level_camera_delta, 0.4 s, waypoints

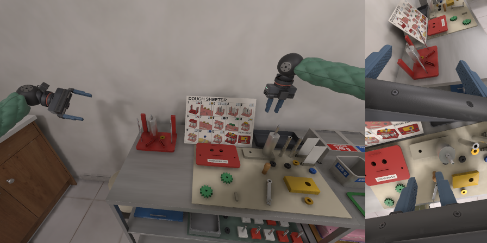R 424 390 634, -1 100 1, 100 1 -7, 32. L -450 366 621, 95 31 8, -11 55 -83, 110. Base. Camera 1565, 0 59 81, 100 0 0

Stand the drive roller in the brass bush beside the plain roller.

R562575487500495500500 L500500500 B500500500
